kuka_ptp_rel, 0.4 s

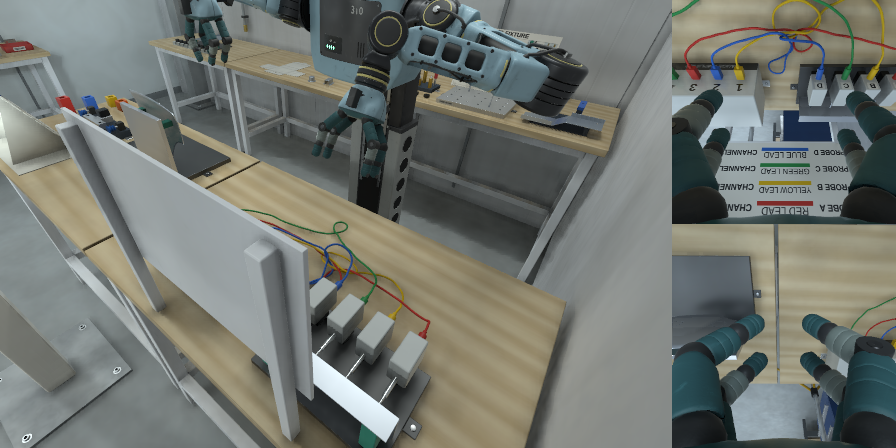R joints 113 56 -90 116 111 -102 -33, 397 -199 1149, 0 0 -100, -8 100 0, 29, tips 19 -23 131, 19 22 131, -19 23 131, -19 -23 131. L joints 42 76 -37 140 -117 88 150, 428 264 1049, 47 3 -88, -5 100 0, 98, tips 19 57 131, 19 -57 131, -19 -57 131, -19 57 131. Torso joints 740. Base. Camera 872 618 1360, -59 -50 -64, -66 75 2

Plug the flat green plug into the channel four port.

R: PTP_REL {A1 -0.04, A2 -0.10, A3 -0.03, A4 -0.16, A5 -0.04, A6 0.01, A7 -0.07}
R: GRIP(29.4)
L: PTP_REL {A1 -1.51, A2 7.38, A3 1.83, A4 1.00, A5 3.45, A6 -5.51, A7 -1.32}
L: GRIP(98.4)
